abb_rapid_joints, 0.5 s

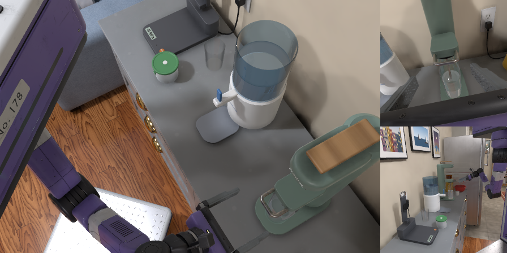R joints 141 20 -26 107 68 -86 130, 260 -559 261, 67 -63 -40, -68 -73 2, 110. Torso joints 530. Camera 63 -511 1164, 38 15 -91, 28 -96 -4
MoveAbsJ [140.9,20.1,-26.2,107.2,68.2,-86.0,129.8], vmax, fine, tool0;
g_MoveTo 110.0;
Set_torso [530.3];

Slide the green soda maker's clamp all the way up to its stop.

MoveAbsJ [142.5,20.3,-28.2,107.1,68.1,-85.2,131.4], vmax, fine, tool0;
